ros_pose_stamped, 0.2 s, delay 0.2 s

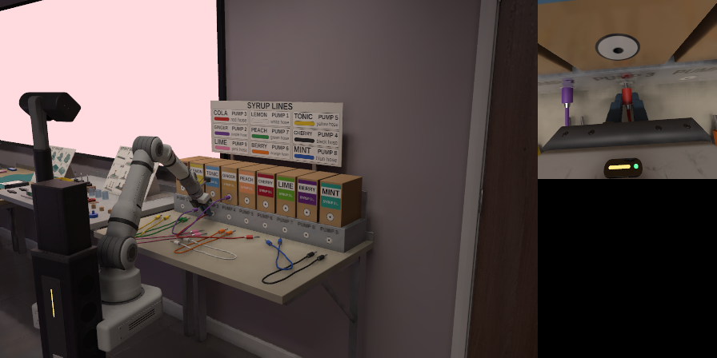R 728 76 47, 51 -11 -85, -21 -98 0, 17. Base. Camera -1031 -1122 639, 88 43 -20, 44 -90 0
pose: {position: {x: 0.7283, y: 0.0764, z: 0.0471}, orientation: {x: 0.957, y: -0.100, z: 0.271, w: 0.028}}
gripper: {position: 0.0165}
base: {forward: 0.0000, left: 0.0000, turn_left: 0.000}

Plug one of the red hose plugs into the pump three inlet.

pose: {position: {x: 0.7433, y: 0.0727, z: 0.0468}, orientation: {x: 0.956, y: -0.101, z: 0.273, w: 0.026}}
gripper: {position: 0.0004}
base: {forward: 0.0001, left: 0.0000, turn_left: 0.000}
